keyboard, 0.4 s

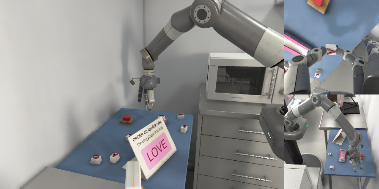R 27 375 1001, -2 100 3, -23 -4 97, 24, tips 0 -26 175, 30 95 176, 0 21 177, -30 94 177. Base. Camera 454, -1 30 95, 100 2 0

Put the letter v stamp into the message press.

> d20 r3 s8 e29 x15
